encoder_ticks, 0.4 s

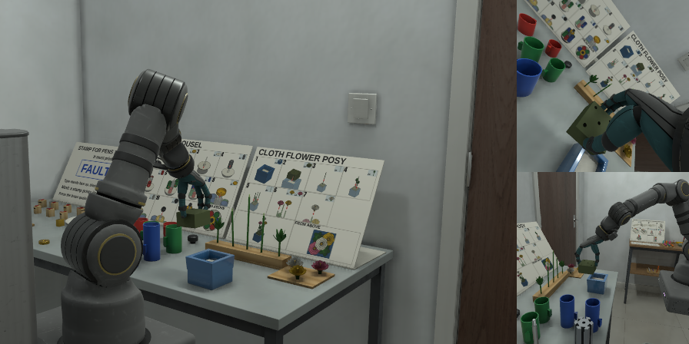R joints 12 24 53 100 -58 45 66, 504 222 158, 0 -3 -100, 100 4 0, 53, tips 13 7 105, 18 73 105, 4 73 105. Torso joints 490. Base. Camera -529 -756 491, 79 59 -16, 61 -80 2
2188,2317,2652,3190,1386,2565,2798,53,13,7,105,18,73,105,4,73,105,490,0,0,2048

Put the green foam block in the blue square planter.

2340,2173,2670,3354,1473,2451,2729,38,14,21,104,18,63,105,4,68,105,490,0,0,2048
